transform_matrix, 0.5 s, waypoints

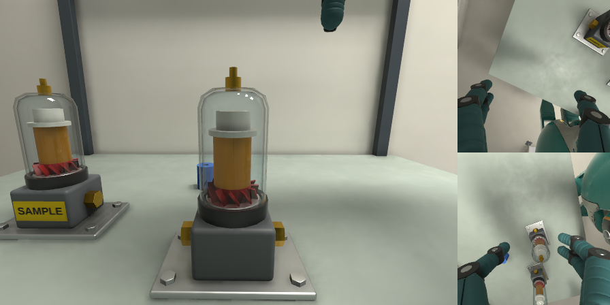R 307 -173 215, 1 1 -100, -74 67 0, 77, tips 0 -47 145, 12 47 147, -12 47 147. L 361 222 153, 0 0 -100, 0 -100 0, 126, tips 0 75 145, 12 -74 147, -12 -74 147. Base. Head -24 12. Camera 184 -38 136, 89 -40 -21, -41 -91 0
right matrix: -0.670 -0.743 0.008 0.307 -0.743 0.670 0.007 -0.173 -0.010 -0.001 -1.000 0.215; gripper: 0.077; thumb: 0.000 -0.047 0.145; index: 0.012 0.047 0.147; middle: -0.012 0.047 0.147
left matrix: 1.000 0.001 0.000 0.361 0.001 -1.000 -0.001 0.222 0.000 0.001 -1.000 0.153; gripper: 0.126; thumb: 0.000 0.075 0.145; index: 0.012 -0.074 0.147; middle: -0.012 -0.074 0.147
base: 0.000 0.000 0.000
head: -0.417 0.211

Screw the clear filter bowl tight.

done
